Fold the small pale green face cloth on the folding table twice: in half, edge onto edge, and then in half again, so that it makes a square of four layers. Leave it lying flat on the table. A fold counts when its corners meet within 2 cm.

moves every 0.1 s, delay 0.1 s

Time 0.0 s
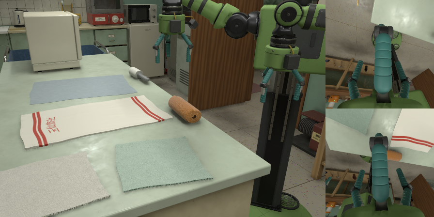C522 R507552479500600500406500535102e507496549 L580569438500600500406500535102e647519422

hold
R500502500 L500502500
R500507500e500507500 L500507500e500507500
R500515500e500515500 L500515500e500515500
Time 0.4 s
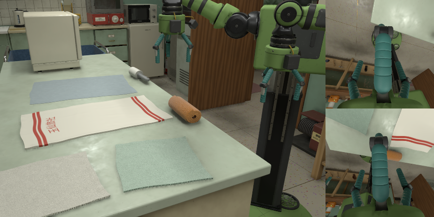C522 R507552479500600500406500535102e507496549 L580569438500600500406500535102e647519422

R500524500e500523500 L500524500e500524500
R500531500e499529500 L500531500e500529500
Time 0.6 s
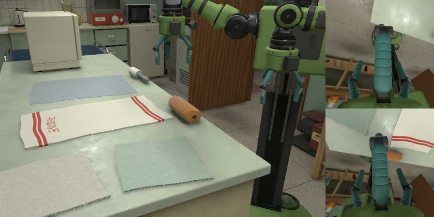C522 R507554479500600500406500535102e507498549 L580571438500600500406500535102e647521422

R500533500e499530500 L500533500e500531500
R500531500e499530500 L500531500e500530500
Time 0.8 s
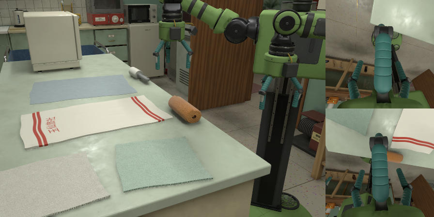C522 R507558479500600500406500535102e507502549 L580575438500600500406500535102e647526422

R500528500e500528500 L500528500e500528500
R500528500e500528500 L500528500e500528500
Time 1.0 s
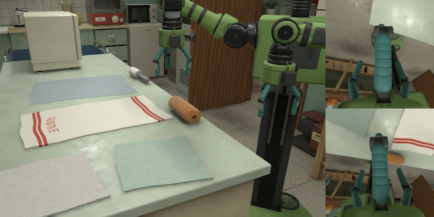C522 R507564479500600500406500535102e507507549 L580581438500600500406500535102e647531422

R500528500e500528500 L500528500e500528500
R500529500e500528500 L500529500e500528500
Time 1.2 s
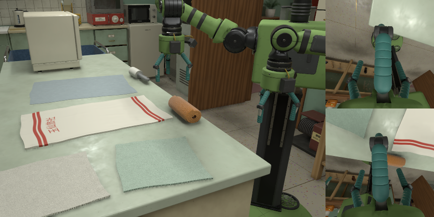C522 R507568479500600500406500535102e507512549 L580585438500600500406500535102e647535422

R500528500e500528500 L500528500e500528500
R500527500e500528500 L500527500e500527500
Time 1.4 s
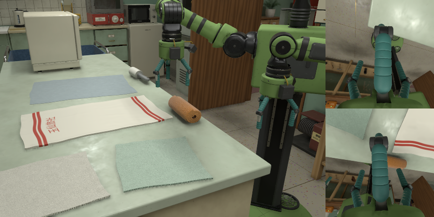C522 R507573479500600500406500535102e507516549 L580590438500600500406500535102e647540422

R500527500e500527500 L500526500e500527500
R500524500e501525500 L500523500e500525500
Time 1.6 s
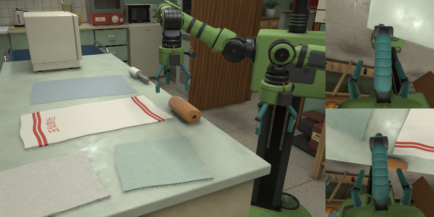C522 R507578479500600500406500535102e507521549 L580595438500600500406500535102e647544422

R500518500e502521500 L500518500e500521501
hold
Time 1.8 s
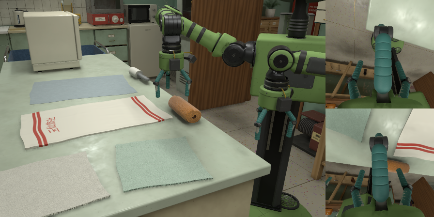C522 R507581479500600500406500535102e507525549 L580598438500600500406500535102e648549422

hold
hold
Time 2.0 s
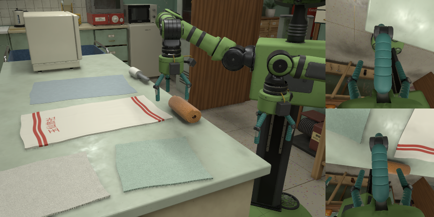C522 R507584479500600500406500535102e508528549 L579601438500600500406500535102e648552422

hold
hold
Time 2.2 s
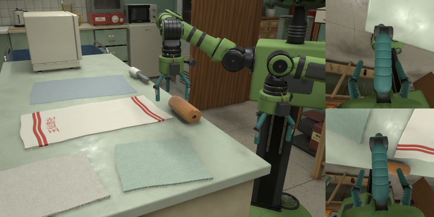C522 R507584479500600500406500535102e508528549 L580601438500600500406500535102e647552422

R492502489499502502493 L489498499499502503493
R484502477498505504481 L477495498497505506481
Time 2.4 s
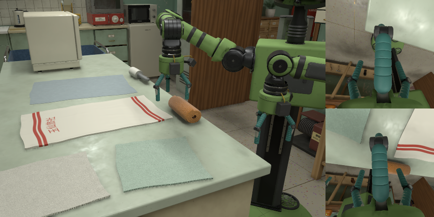C522 R507584479500600500406500535102e508528549 L580601438500600500406500535102e647552422

R474503462497508507500 L462492496495508509500
R467505452496510508488 L452491495494510512470
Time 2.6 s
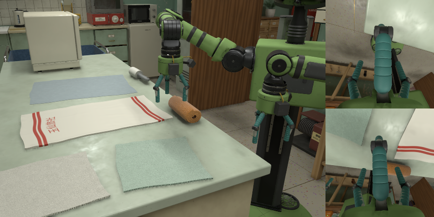C522 R505584477498600499407499536084e508527547 L577601437498600499407498537102e646551423

R463506446495511510500 L445490495493511513500
R461507443494512510487 L443490495493511514460
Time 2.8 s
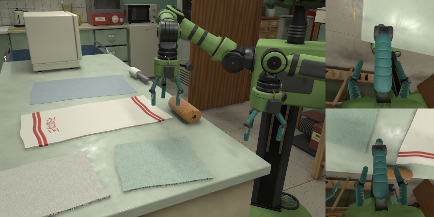C522 R502585472495600499408496540080e508523540 L572600437493600497409495540102e642551425

R461508443494512511500 L442491495493511515473
R461510442494512511486 L442492495493511515485
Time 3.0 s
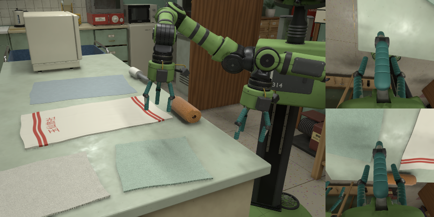C522 R494586460488599496412492547062e509520532 L561598436484599493413489548063e638550427

R461512442494511511500 L442494495493512515500
R461514442494511511495e505513444 L441497495492512515495
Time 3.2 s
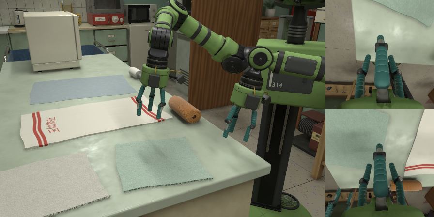C522 R488587451482598495416488554050e511519522 L551596435476597491417484553050e634551429

R462517444493511511500e505519445 L441501495492512515500
R463521446493512511500e506526445 L442505495492511515500
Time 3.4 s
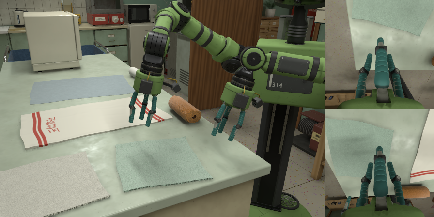C522 R482589442476597493421485559045e512521513 L542595434468594489422480560045e629551432

R466526451494511510500e506532450 L447512495493510515500
R471530458495510509500e506535455 L455518495494510514500
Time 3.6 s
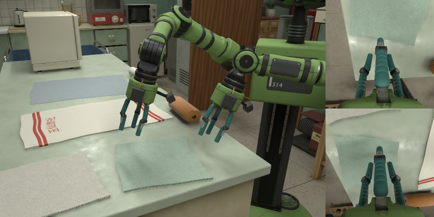C522 R476593433470595492426482564045e512524504 L532596434459591488428477565045e625553435

R479531470496508508500 L469523496495508511500
R487529481496507507500 L481524498496507509500
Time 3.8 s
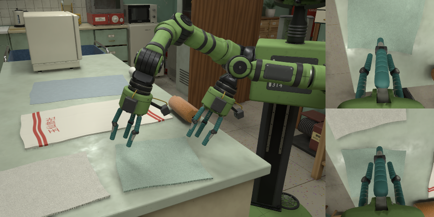C522 R471597425465593491430481569045e513530495 L524598433452587487434474570045e621556438

R493520491 L491518500497504506500
hold
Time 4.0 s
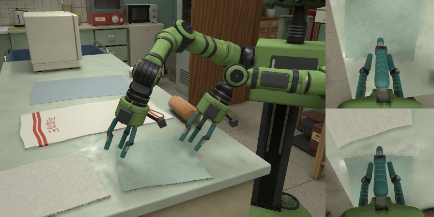C522 R468603421461592491434479572045e514535491 L520602432447584487438472573045e620559439

hold
hold
